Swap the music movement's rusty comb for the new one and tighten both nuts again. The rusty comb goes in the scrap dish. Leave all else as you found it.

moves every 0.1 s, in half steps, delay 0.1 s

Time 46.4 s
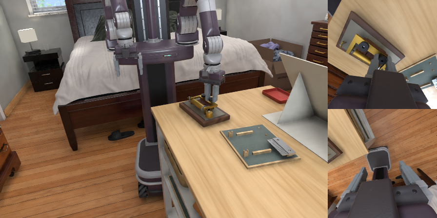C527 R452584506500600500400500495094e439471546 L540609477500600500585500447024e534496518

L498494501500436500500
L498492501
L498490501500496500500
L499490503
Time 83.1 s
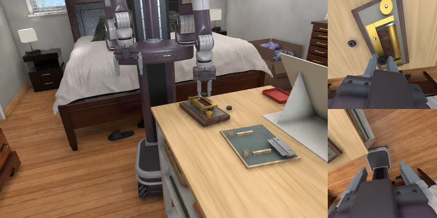C527 R452584506500600500400500495094e439471546 L535609490500600500404500528032e530491524

L498498501500606500500
L498498501500608500500
L499498503500600500500
L501498502500564500500
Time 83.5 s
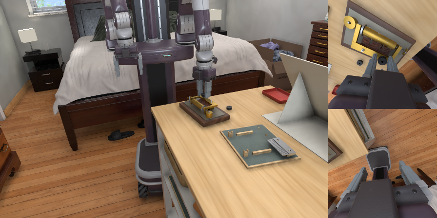C527 R452584506500600500400500495094e439471546 L534609490500600500443500582032e530491524

L501498502500526500500
hold
L499498503499498498480
hold
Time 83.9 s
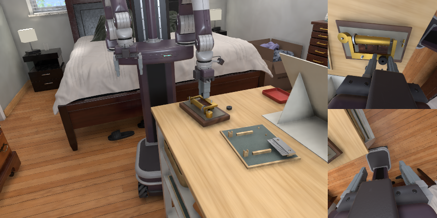C527 R452584506500600500400500495094e439471546 L535609490500600501470499595032e531491524

L499498498
L499498498498500501500
L499498498498494501500
L500498500500458500500
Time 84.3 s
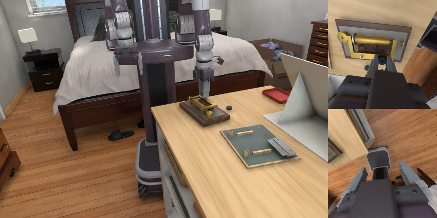C527 R452584506500600500400500495094e439471546 L535609491500600500469500595024e530491524

L500498500500418500500
L500498500499396498500
L500498500499390498500
L500498500500390500500
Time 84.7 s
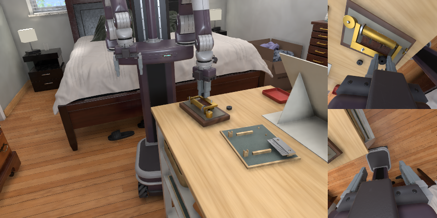C527 R452584506500600500400500495094e439471546 L535609490500600500429500570024e530491524

L498498501500392500500
L498498501499392498500
L500498500499392498500
L501498502499392498500
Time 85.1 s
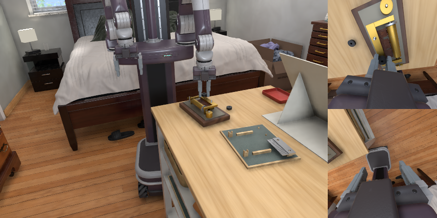C527 R452584506500600500400500495094e439471546 L535609490500600500401500489024e531491524

L500498500499392498500
L500498500500392500500
L500498500500392500500
L500498500499392498500
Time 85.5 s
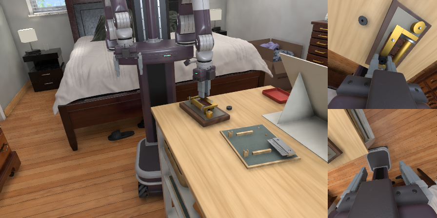C527 R452584506500600500400500495094e439471546 L535609490500600500437500422024e531491524

L498498501499392498500
L498498501500392500500
L498500501500394500500
L500498500500394500500
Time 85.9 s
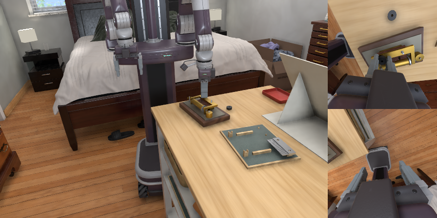C527 R452584506500600500400500495094e439471546 L535609490500600500500500400024e530491524

L500498500499392498500
L500498500499392498500
L500498500497392499500
L500498500498392501500
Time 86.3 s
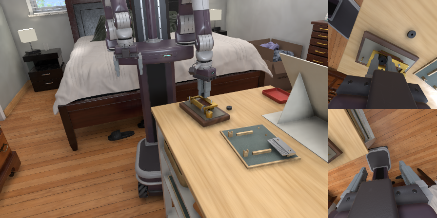C527 R452584506500600500400500495094e439471546 L535609490500600501570500429024e530491524

L498498501500400500500
L498494501500436500500
L500492500
L500490500499496498500
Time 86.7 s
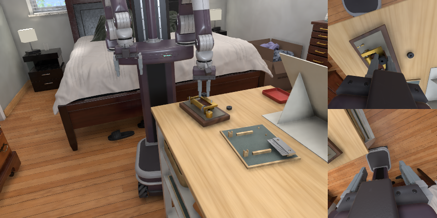C527 R452584506500600500400500495094e439471546 L535609490500600500599500488024e531491525

L498490501
L498492501
hold
hold
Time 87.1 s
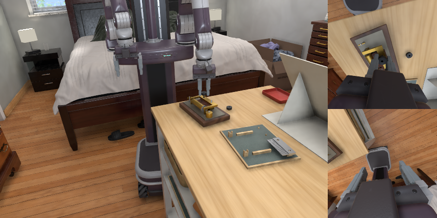C527 R452584506500600500400500495094e439471546 L534608490500600500599500488024e530490525

hold
hold
L502486503500506500500
L506476506500514500500
L519480511498524501500
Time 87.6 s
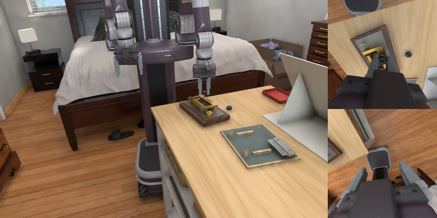C527 R452584506500600500400500495094e439471546 L535606490500600500599500485024e530489526

L532496519500532500500
L540510524500542500500
L542518523500548500500
L540524524500552500500
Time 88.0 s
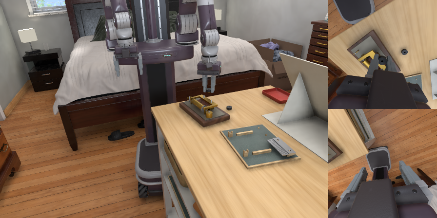C527 R452584506500600500400500495094e439471546 L543607495499600500590500456024e535488528

L538528525502554499500
L534530525501556497500
L533532524499556498500
L532534519500552500500
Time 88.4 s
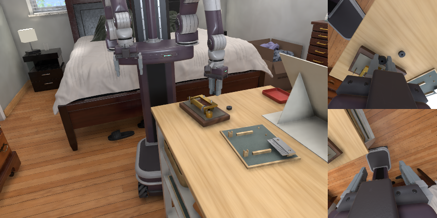C527 R452584506500600500400500495094e439471546 L549612499500600500570500428024e540491527

L530536516500546500500
L522538512499538498500
L514540510499530498500
L506534506
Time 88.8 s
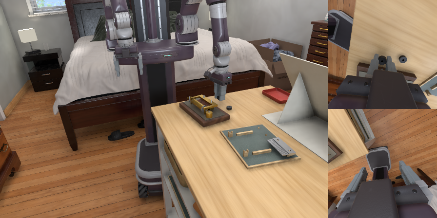C527 R452584506500600500400500495094e439471546 L555622502500600500542500409024e546499524

L502524503500506500500
L501514504
L499508503
L499504503
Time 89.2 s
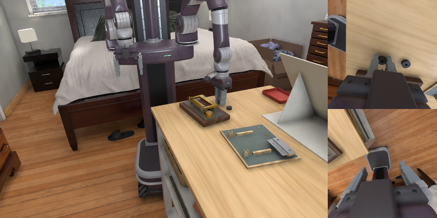C527 R452584506500600500400500495094e439471546 L556626502500600501539501408024e547502523

hold
hold
L498500501500500500514
L498500501500500500509
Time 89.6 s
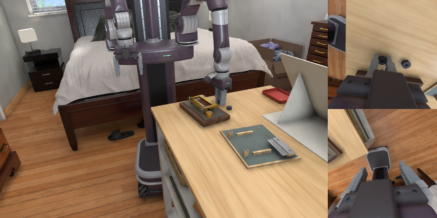C527 R452584506500600500400500495094e439471546 L556626502500600500539500408024e547502522

hold
hold
L499498503
hold
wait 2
